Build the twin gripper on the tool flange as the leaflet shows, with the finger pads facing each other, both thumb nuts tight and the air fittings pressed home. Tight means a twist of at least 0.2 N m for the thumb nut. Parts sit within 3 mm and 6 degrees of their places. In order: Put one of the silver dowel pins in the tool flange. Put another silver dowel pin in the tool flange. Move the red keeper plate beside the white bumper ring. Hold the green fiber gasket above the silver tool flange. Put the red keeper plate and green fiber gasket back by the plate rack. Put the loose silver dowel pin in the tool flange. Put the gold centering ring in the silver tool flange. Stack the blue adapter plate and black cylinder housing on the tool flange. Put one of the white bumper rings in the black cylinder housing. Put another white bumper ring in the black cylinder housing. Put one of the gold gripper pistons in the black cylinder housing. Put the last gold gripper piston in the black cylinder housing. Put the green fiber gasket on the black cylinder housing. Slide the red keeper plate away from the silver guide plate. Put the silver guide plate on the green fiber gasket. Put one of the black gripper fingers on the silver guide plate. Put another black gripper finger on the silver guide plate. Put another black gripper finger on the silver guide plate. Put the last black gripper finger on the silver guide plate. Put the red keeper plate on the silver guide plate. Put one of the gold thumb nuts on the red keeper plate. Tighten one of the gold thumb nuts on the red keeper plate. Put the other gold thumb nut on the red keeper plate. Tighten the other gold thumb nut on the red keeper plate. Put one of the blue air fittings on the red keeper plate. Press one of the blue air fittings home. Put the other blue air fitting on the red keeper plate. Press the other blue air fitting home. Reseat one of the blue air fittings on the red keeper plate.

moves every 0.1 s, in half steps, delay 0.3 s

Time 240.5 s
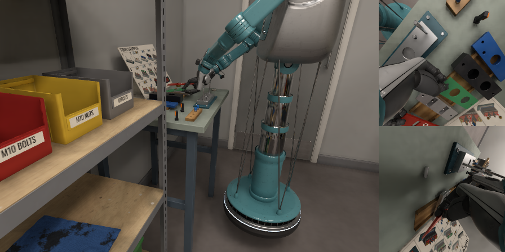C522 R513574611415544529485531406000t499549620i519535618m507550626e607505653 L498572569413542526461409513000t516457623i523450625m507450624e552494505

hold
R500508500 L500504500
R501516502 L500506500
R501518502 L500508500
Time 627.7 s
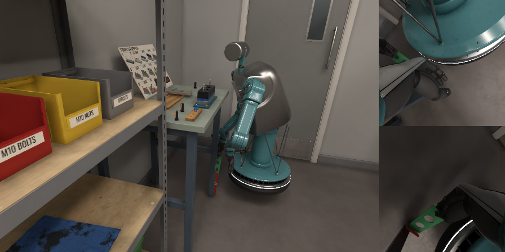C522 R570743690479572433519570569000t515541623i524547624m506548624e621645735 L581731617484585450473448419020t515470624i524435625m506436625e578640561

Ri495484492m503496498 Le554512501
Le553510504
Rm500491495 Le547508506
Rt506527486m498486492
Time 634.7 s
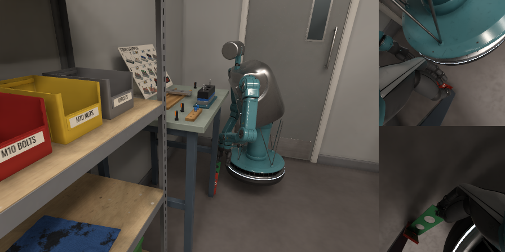C522 R570758694476558422515582556000t515543623i523548625m506549625e609650744 L580731643485585450474448419020t515470624i524435625m506436625e595644588

R500500491 B500495501
R501500493
B500498500
R499498498
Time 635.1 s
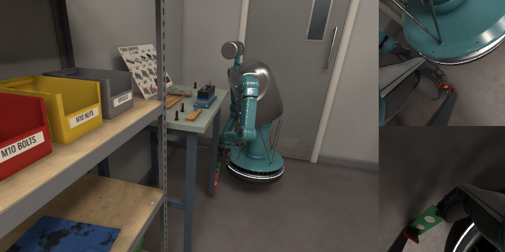C522 R570758694476558422515582556000t515543623i523548625m506549625e609650744 L580731646485585450474448419020t515470624i524435625m506436625e596644590

hold
hold
R500500500
R497500495 B499499499
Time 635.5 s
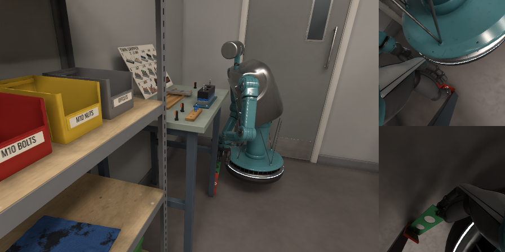C522 R570758694476558422515582556000t515543623i523548625m506549625e609650744 L580731647485585450475448419020t515470624i524435625m506436625e596644591

R496500487500498500500 B498496496
R491500478500496500500 B497494492
R489500472500496500500t507526487i495485493m499485491 B495491490
R488498466498496501500 B494490488
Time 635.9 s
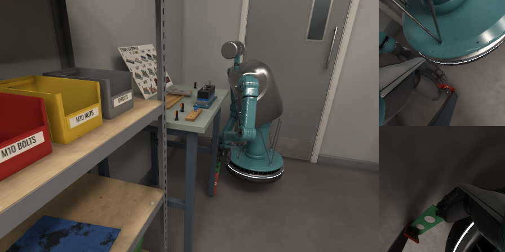C522 R570758694476558422515582556000t515543623i523548625m506549625e609650744 L580731647485585450474448419020t515470624i524435625m506436625e596644592

R487500464498494501500 B493489487
R486500462500494500500i495486493 B493489487
R487500468500496500500 B494490489
R491500476500496500500 B496493491
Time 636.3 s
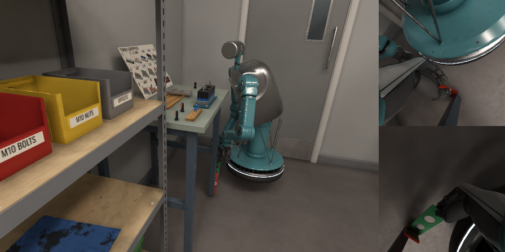C522 R570757694475558422515582556000t515543623i524548625m506549625e609650745 L581731653483585451472448419020t515470624i524435625m506436625e595644597

R494500483 B497495494
Ri495484492
R499500498
hold
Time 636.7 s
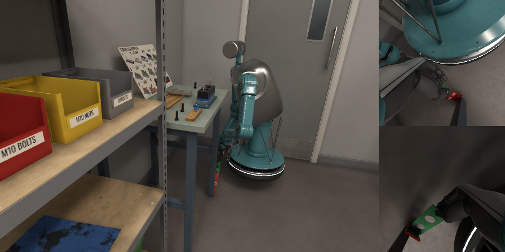C522 R570758695476557422515582556000t515542623i523548625m506548625e609650745 L583731659481585451469448421020t515470624i524435625m506436625e594644603

Ri495486493
hold
hold
L493508503t500503500i500498500m500497500
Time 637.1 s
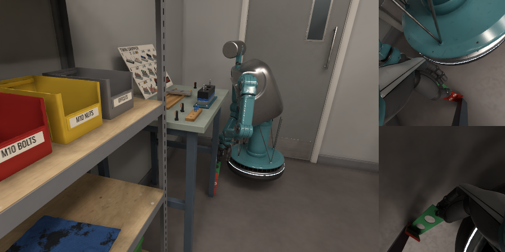C522 R570758695476558422515582556000t515542623i524548625m506548625e609650745 L583731660481585451469448421020t515470624i524435625m506436625e594644604

L486516509500498500500
L477524513500496500500m500498500
L471530514500494500500
L469534515500494500500
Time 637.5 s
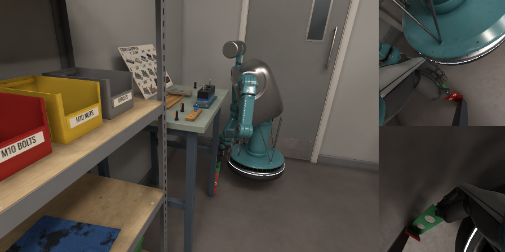C522 R570758695476558422515582556000t515542623i524548625m506548625e609650745 L582731660481585451469448421021t515471624i524435625m506435625e594644604

L469536515500496500500
L468536511500496500500
L471534509500496500500
L481522507501496502500
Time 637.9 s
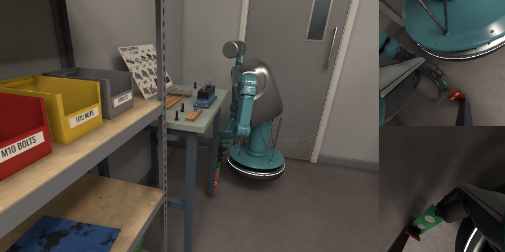C522 R570758695476558422515582556000t516542623i524548625m506548625e609650745 L577738663483585450472448420025t515473624i524433625m506433625e591646611

hold
hold
hold
hold
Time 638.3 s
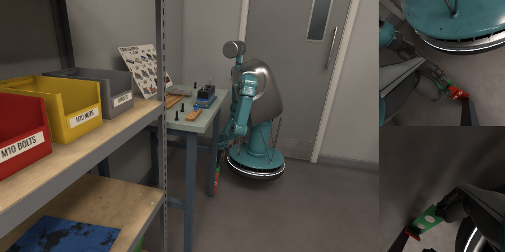C522 R570758695476558422515582556000t516542623i524548625m506548625e609650745 L571744665485585450475447419025t515473624i524433625m506433625e588648617

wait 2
Le520504504
Le534508510
Le535506512
hold
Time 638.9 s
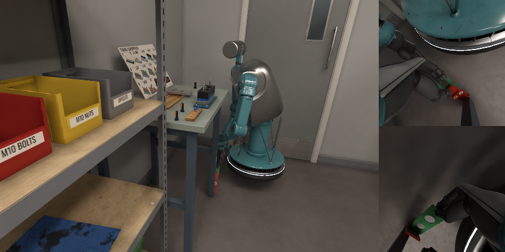C522 R570758695476558422515582556000t516542623i524548625m506548625e609650745 L571744665484585450475447419025t515473624i524433625m506433625e588648617

hold
hold
L496506502
Rt505526487m499486490 L490512503
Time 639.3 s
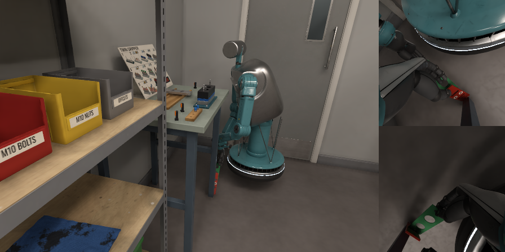C522 R570758695476558422515582556000t516542623i524548625m506548625e609650745 L571744665485585450475448419025t515473624i524433625m506433625e594649619

L484520503500498500500
L481526502500496500500
L479528503
L480528501500496500500
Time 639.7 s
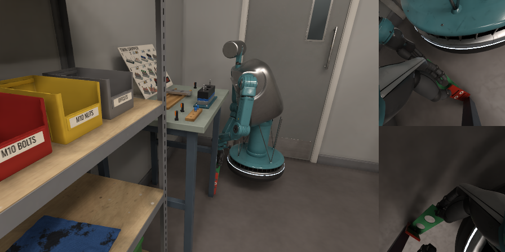C522 R570758695476558422515582556000t515542623i524548625m506548625e609650745 L569746666485585450475447419025t515473624i524433625m506433625e593649620

L482528500
L482528500500498500500
L488524499500498500500
L495516498500498500500
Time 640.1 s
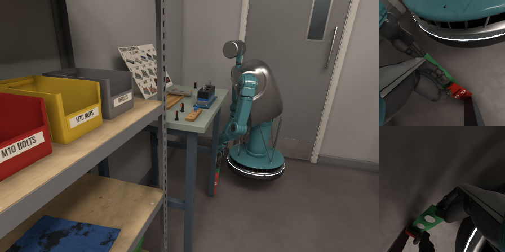C522 R570758695476558422515582556000t515542623i524548625m506548624e609650745 L565753666486585449477447418025t515473624i524433625m506433625e590650626

L499508498
hold
hold
L500506504496498502500t500497500i500502500m500503500
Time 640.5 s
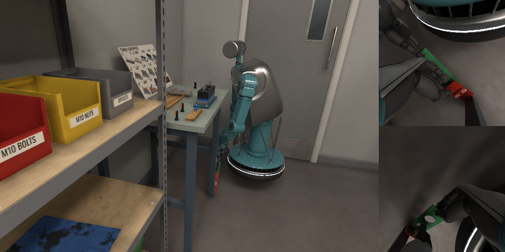C522 R570758695476558422515582556000t515542623i524548625m506548624e609650745 L563757666487585449478447418025t515473624i524433625m506433625e587650632

L499512507492498502500t500495500i500505500m500505500
L498512505t500499500i499500500m500501500
L497512499498500501500t500491498i499504499m500503499
L497512495t500499500i500502500m500501500
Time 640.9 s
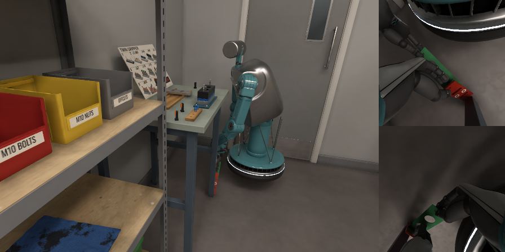C522 R570758695476558422515582556000t515542623i524548625m506548624e609650745 L563758666487584447479445419023t515472624i524434625m506434625e587650633

L497512495t500494498i500504499m500504499
L498512492t501488496i499506498m500507497
L497512490t500502501i500500501m500500501
L498510492t500499500i500500501m500501500
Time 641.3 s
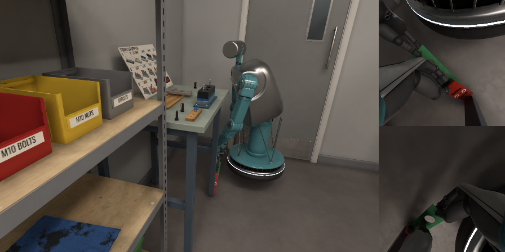C522 R570758695476558422515582556000t515542623i524548625m506548624e609650745 L563761666487583446480444420014t515467624i524438625m506437625e585649639

L498510492t500501500i500500501
L498508492t500505501i500499500m500498500
L497508495m500497501
L499506498
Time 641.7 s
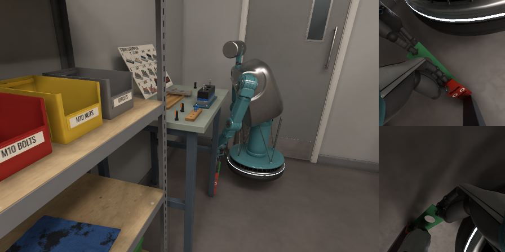C522 R570758695476558422515582556000t515542623i524548625m506548624e609650745 L562763664487583446480444420009t515464623i523439625m506440625e584649642

L501504497m500498501
hold
hold
hold
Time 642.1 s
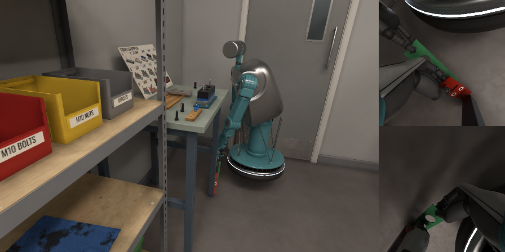C522 R570758695476558422515582556000t515542623i524548625m506548624e608650744 L562765663487583446480444420015t515468624i523438625m506438625e582648645

Ri494485492m499487491 L501500502
L502500504t500498500i500503500m500503500
L502500504t500496500i500505500m500505500
Lm500505500
L502500499t500496500i500505500m500506500
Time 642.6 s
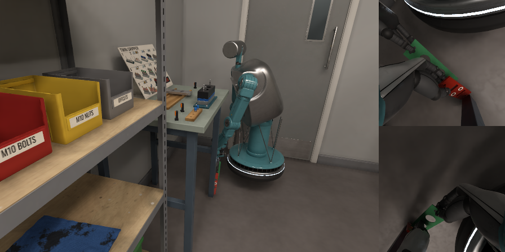C522 R570758695476558422515582556000t515543623i524548625m506548624e608650744 L562765663487583446480444420016t515469624i523438625m506438625e582648645

Lt500496500i500505500m500506500
Li500505500m500506499
L500500500t500496500i500506499m500501499
Lt501488496i499505498m499506497
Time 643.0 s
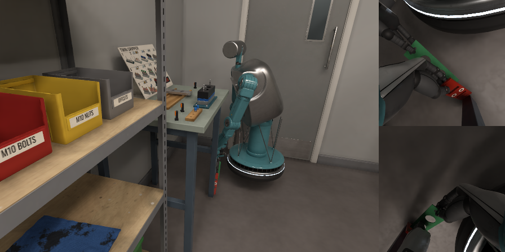C522 R570758695476558422515582556000t515543623i524548625m506548624e609650744 L562765663487583446480444420006t516464624i524443626m506444626e582648645

Lt503475489i497510495m499512493
Lt504466482i496515492m498517490
Lt504468483i496516492
Lt504468483i496517492
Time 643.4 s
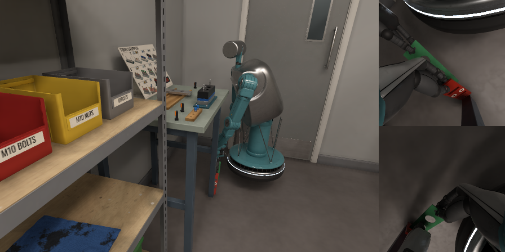C522 R570758695476558422515582556000t515543623i524548625m506549624e609650745 L562765663487583446480444420001t515462624i524447626m506446625e582648645

hold
Lm497516492
Li494514494
hold
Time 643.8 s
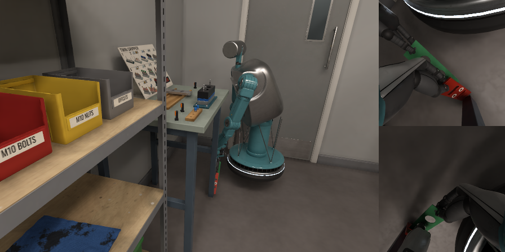C522 R570758695476558422515582556000t515543623i524548625m506549624e609650745 L562765663487583446480444419000t516460624i524447625m508448624e582648645

hold
L501496502
L502492504t507468483i493514493
R502498504 L501490506
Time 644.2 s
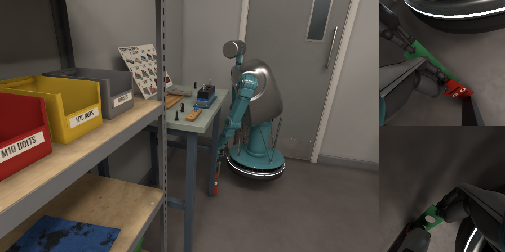C522 R570758695476558422515582556000t515543623i524548625m506549624e609650745 L562765663487583446480444419000t514461624i526449625m505447625e582648645

R502498508 L500486509
R505496515e509504524 L502478513
R505494520 L504474513i498517491m500513492
R507494519504498500500 L510472515
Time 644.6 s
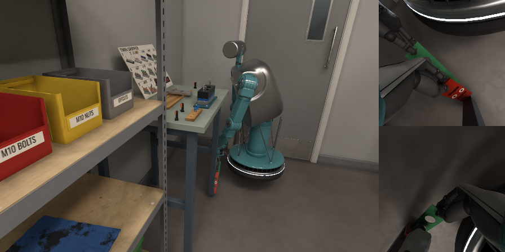C522 R570757695476558422515582556000t515543623i524548625m506549624e609650745 L563763664487583446480444419000t515461624i522447625m505449625e584649642

R505494515507498501500 L511474514
R502496508 L508484507
Lt503469483i496519491
hold
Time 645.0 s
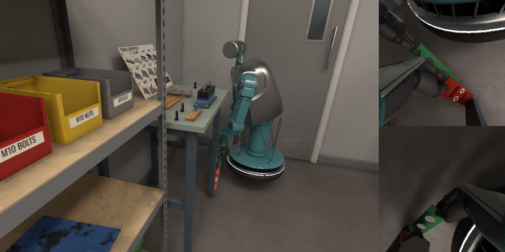C522 R571756699476559423515581557000t515543623i524548625m506549624e612651749 L564757668487583446480444420000t517460623i523446625m504450624e587650636

hold
hold
R500500500i494484492m499486492
hold
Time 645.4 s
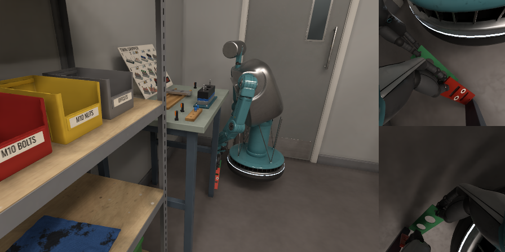C522 R571756700476560424514580558000t515543623i524548625m506549624e613650750 L565756668487583446480444420000t517460623i525447625m504449624e588650634

L499500503
hold
hold
hold
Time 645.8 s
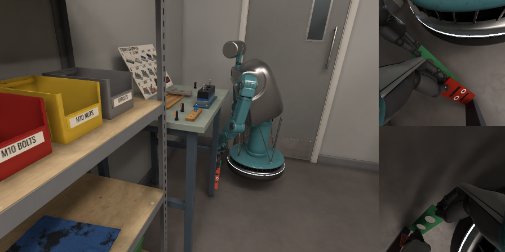C522 R571756700476560424514580558000t515543623i524548625m506549625e613650750 L565756668487583446480444420000t517460623i525447625m504449625e588650634

R502494514509496500500 L510474511
R506488531516494501500 L518446523
R507486539518494500500 L517434527
R505486542519496502500e524498522 L510434531
R503486543519494502500 L505432533t502469484
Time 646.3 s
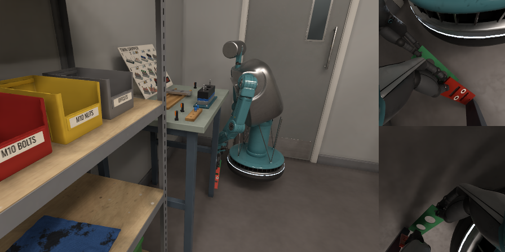C522 R571756701477562425514578560000t515542623i524547625m506549625e614650750 L565754669487583446480444420000t517460623i525447625m504449625e589650633

R505486547518494500500 L500428533
R502486550518494500500 L494424534
R502486555521494501500 L490426534
R501486557519494502500 L488438530
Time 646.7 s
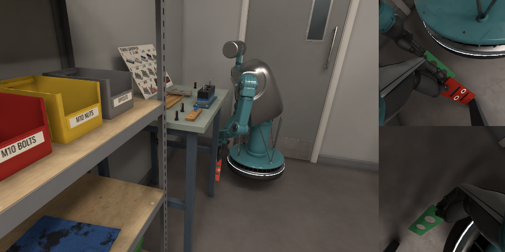C522 R573753710479572433510569572000t515543623i524547625m506549625e620650755 L568739676486583446480444419000t516460623i525447625m504449625e593650628

R502484559519494502500 L489454523i493519490
R500484564519494502500e512494534 L491474513498492501500
R499484567518494500500 L492488506498484501500
R499484572518494500500 L493492503498476501500
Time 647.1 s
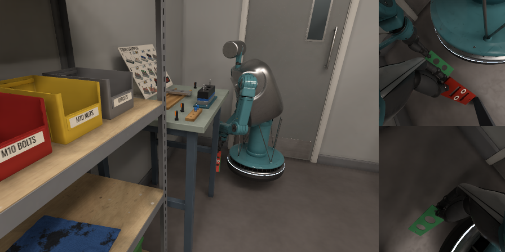C522 R573750722482580443506558581000t515543623i524547625m506549625e625648760 L566724683486583446480444419000t516460623i525448625m504449625e592650628

R496482575519494502500 L490492503498468501500
R495482578519496502500e508490540 L490492503499464503500
R499484576518496500500 L490492503499464503500
R497488563516496501500 L489490501499466503500
